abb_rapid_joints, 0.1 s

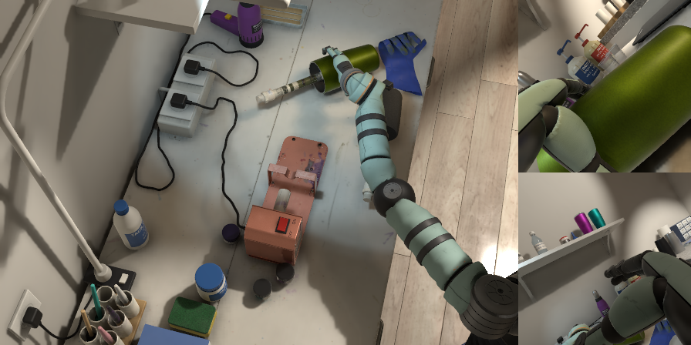R joints 29 118 20 144 13 -39 -155, 496 -116 308, 33 94 -5, 91 -30 29, 81, tips 13 -10 103, 18 89 104, 3 89 105. L joints 107 31 -62 37 55 -44 51, 894 114 43, 41 -3 -91, -91 8 -42, 81, tips 13 21 97, 18 -101 97, 3 -101 99. Torso joints 51. Camera -51 797 1566, 45 -20 -87, -50 -87 -5
T_ROB_R: MoveAbsJ [29.1,118.5,19.7,144.4,13.1,-38.7,-154.5], vmax, fine, tool0;
T_ROB_R: g_MoveTo 80.6;
T_ROB_R: Set_thumb [12.6,-10.2,103.3];
T_ROB_R: Set_index [17.8,89.0,104.3];
T_ROB_R: Set_middle [3.4,89.5,105.3];
T_ROB_L: MoveAbsJ [106.9,30.9,-61.7,36.5,55.4,-44.0,50.8], vmax, fine, tool0;
T_ROB_L: g_MoveTo 80.6;
T_ROB_L: Set_thumb [12.7,21.4,97.1];
T_ROB_L: Set_index [17.8,-100.6,97.3];
T_ROB_L: Set_middle [3.4,-100.7,99.0];
Set_torso [50.6];

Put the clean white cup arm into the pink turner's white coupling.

T_ROB_R: MoveAbsJ [29.8,118.4,19.5,144.4,13.7,-38.7,-155.1], vmax, fine, tool0;
T_ROB_L: MoveAbsJ [107.4,33.4,-62.7,41.4,56.0,-46.9,54.0], vmax, fine, tool0;
T_ROB_L: Set_thumb [12.7,21.1,97.1];
T_ROB_L: Set_index [17.8,-101.2,97.1];
T_ROB_L: Set_middle [3.4,-100.7,99.1];
